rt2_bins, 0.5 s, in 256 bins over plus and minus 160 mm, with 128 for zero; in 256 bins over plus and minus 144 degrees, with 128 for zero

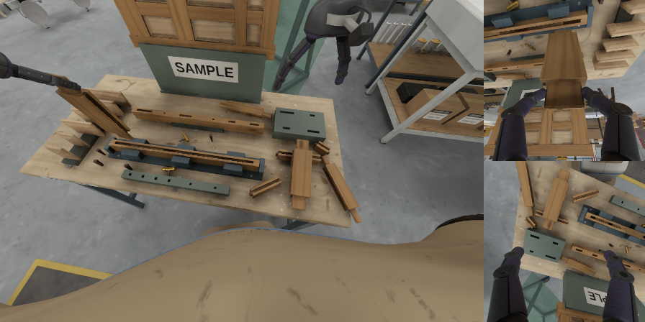R 426 -206 334, 0 0 -100, 0 100 0, 126, tips 0 -74 146, 0 74 147. L 512 375 319, 54 -23 -81, 38 92 0, 53, tips 0 35 146, 0 -35 146. Base. Camera 112 -7 572, 47 -7 -88, -13 -99 0

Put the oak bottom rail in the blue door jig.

0 127 128 127 128 128 128 0 128 128 128 128 128 128 128 128 128 128 128 128 178 128 128 128 128 128 128 124 126 132
